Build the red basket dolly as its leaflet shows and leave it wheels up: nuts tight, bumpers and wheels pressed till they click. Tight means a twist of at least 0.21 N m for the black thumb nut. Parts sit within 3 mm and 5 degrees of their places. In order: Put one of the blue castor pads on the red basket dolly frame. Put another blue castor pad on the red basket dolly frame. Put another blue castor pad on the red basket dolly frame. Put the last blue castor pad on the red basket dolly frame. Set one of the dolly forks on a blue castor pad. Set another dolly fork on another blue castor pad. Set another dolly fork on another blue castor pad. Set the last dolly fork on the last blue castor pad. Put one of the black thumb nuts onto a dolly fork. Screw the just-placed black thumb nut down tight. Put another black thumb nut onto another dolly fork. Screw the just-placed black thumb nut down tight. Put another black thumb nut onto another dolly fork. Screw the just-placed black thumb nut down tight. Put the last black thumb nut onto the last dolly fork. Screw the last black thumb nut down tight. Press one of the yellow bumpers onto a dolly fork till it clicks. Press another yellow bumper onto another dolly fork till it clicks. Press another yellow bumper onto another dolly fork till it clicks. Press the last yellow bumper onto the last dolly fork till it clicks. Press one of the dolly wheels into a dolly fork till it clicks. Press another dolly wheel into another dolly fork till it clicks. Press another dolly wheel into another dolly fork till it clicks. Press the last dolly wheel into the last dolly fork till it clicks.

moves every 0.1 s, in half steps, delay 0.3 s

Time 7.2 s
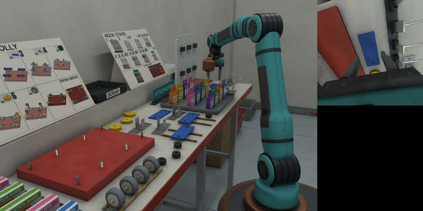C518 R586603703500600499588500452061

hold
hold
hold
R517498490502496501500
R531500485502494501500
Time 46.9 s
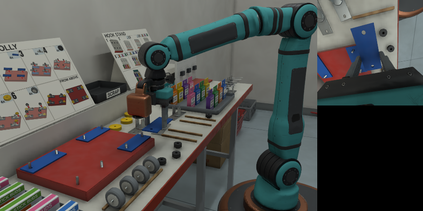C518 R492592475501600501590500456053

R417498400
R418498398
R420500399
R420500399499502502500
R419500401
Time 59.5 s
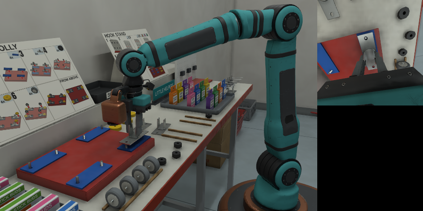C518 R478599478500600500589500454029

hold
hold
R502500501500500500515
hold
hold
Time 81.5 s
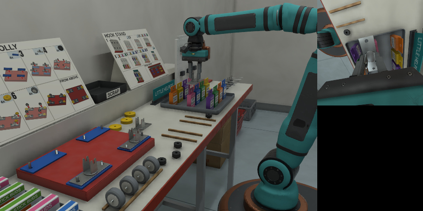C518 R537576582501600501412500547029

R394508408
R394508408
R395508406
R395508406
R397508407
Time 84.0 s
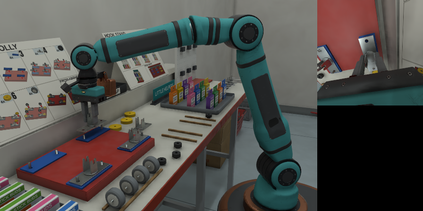C518 R438594496500600500411500546029

hold
hold
R504496502
R505496504
hold
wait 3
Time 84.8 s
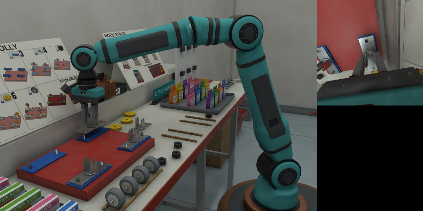C518 R438595496500600500411500546029

R501498503
R501500503
R501506503
R502514501
R502522501
R502524501
R502522501
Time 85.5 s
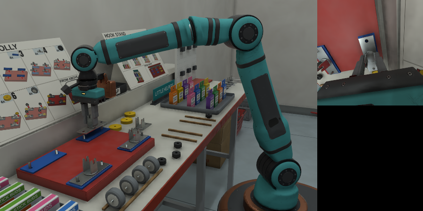C518 R438597496500600500411500546029

R504516502500502500500
hold
hold
R502498501500500500500
hold
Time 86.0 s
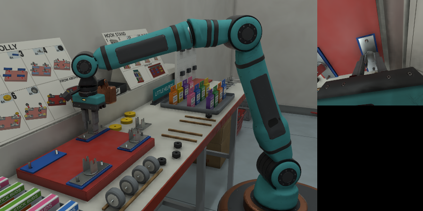C518 R438601497500600500412500547029

hold
R502498501500500500515
hold
R502498501
hold
R502484501
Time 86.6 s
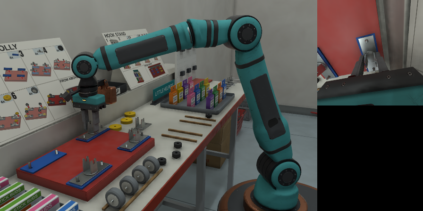C518 R438601496501600500411500547044

R502458501
R507426503
R515398511
R538408528
R567448551
R593496572
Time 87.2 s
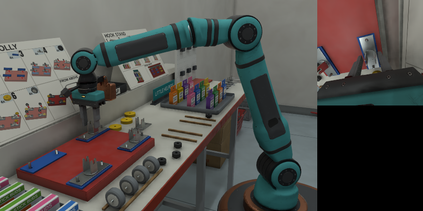C518 R438594497501600500411500547044

R602524580
R606534582
R604538581
R604538581
R602538580
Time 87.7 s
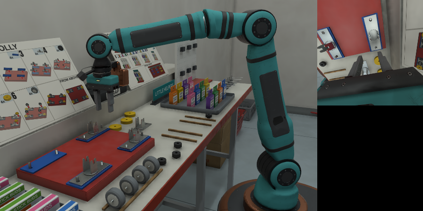C518 R456589511500600500411500546044

R593534572
R575526557
R549516537
R526506520
hold
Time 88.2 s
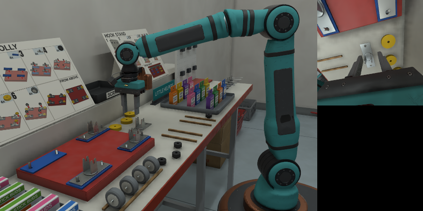C518 R476597527500600500411500546044

hold
R503498499
hold
hold
R502514501499500502500
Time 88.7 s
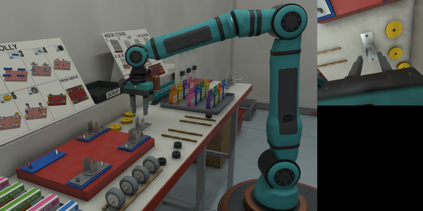C518 R479598529501600500411500547044

R500532500499498502500
R500548500
R500552500
R502544501
R504532502
R502516501
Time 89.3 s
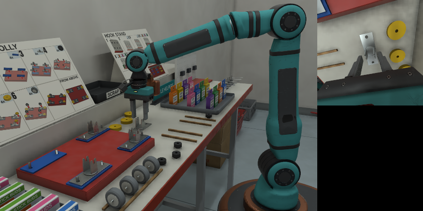C518 R479605529500600500411500546044

hold
hold
hold
R504498500500500500473
hold
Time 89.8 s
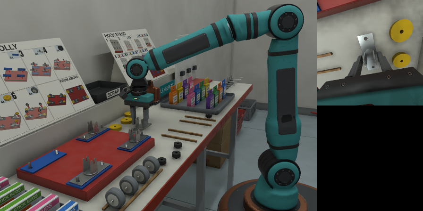C518 R479610529500600500411500546044

hold
R502498501
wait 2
R500476500
R499452497
R493422490
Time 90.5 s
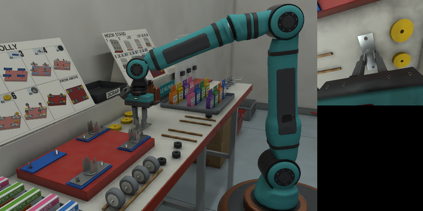C518 R479610529500600500411500546029

R488406482
R484416478
R482438477
R487466485
R494484493
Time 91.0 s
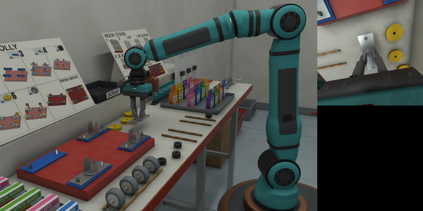C518 R477595526500600500411500546029

hold
hold
R489480484
R472466464
R448454434
R433456414
